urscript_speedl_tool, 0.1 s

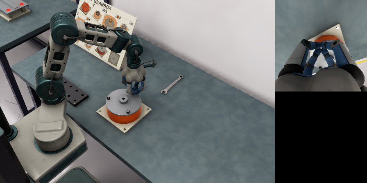R -13 1010 981, 0 100 0, -43 0 -90, 4, tips 0 -12 156, 12 0 156, 0 11 156, -11 0 156. Base. Camera 1966, 0 72 69, 100 0 0

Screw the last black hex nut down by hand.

speedl(in_tool([-0.004, 0.003, -0.003, 0.03, 0.03, 1.87]), a=5)
rq_move(255)
set_thumb([0.000, 0.000, 0.000])
set_index([0.012, 0.000, 0.002])
set_middle([-0.010, 0.011, 0.010])
set_ring([0.000, 0.000, 0.000])
set_base([0.000, 0.000, 0.00])
